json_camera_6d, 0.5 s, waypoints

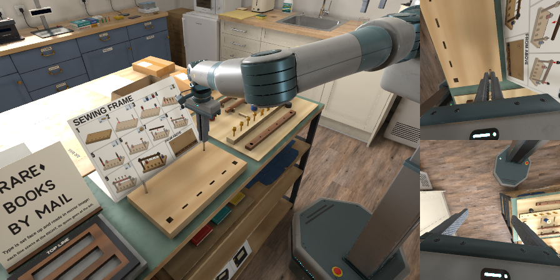R 736 -599 1148, 2 79 62, -85 34 -40, 128. L -24 -9 955, 2 78 62, -75 -39 53, 6. Base. Camera 679, -2 -79 -62
{"right": {"position": [0.736, -0.599, 1.148], "rotation": [0.526, 0.516, -0.676, -0.850, 0.337, -0.405], "gripper": 0.128}, "left": {"position": [-0.024, -0.009, 0.955], "rotation": [-0.658, 0.479, -0.581, -0.753, -0.394, 0.528], "gripper": 0.006}, "base": [0.000, 0.000, 0.000]}

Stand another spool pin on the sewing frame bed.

{"right": {"position": [0.737, -0.599, 1.148], "rotation": [0.526, 0.517, -0.675, -0.850, 0.336, -0.405], "gripper": 0.128}, "left": {"position": [-0.024, -0.006, 0.958], "rotation": [-0.657, 0.476, -0.584, -0.753, -0.395, 0.526], "gripper": 0.000}, "base": [0.000, 0.000, 0.000]}
